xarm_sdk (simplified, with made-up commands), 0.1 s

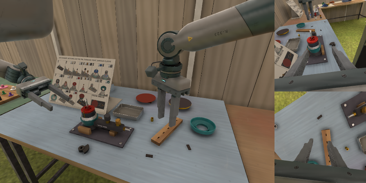R 333 -303 120, 0 0 -100, 59 81 0, 48. L 271 157 131, 0 -91 -40, -100 0 1, 78. Base. Camera -105 -379 431, 83 36 -42, 39 -92 -2
right.set_servo_cartesian([333.5, -302.6, 120.3, 180.0, -0.2, 144.1])
right.set_gripper_position(319)
left.set_servo_cartesian([271.0, 156.8, 130.5, 179.1, -66.2, -89.3])
left.set_gripper_position(515)
base.move(0.0, 0.0, 0.0)

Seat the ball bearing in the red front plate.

right.set_servo_cartesian([316.9, -347.5, 105.6, 180.0, 0.2, 132.4])
right.set_gripper_position(309)
left.set_servo_cartesian([270.7, 156.7, 130.6, 179.1, -66.2, -89.3])
